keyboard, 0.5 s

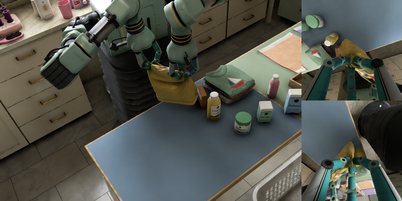R -84 633 828, 16 99 3, 33 -8 94, 6, tips 0 -12 146, 7 5 144, -11 6 145. L 27 633 757, -2 99 12, -76 6 -65, 6, tips 0 13 145, 8 -4 143, -9 -6 144. Base. Camera 1704, -9 70 71, 99 12 0

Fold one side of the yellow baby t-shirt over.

R> d8 r2 w13 q14 x6 L> d20 r2 w41 q14 x6
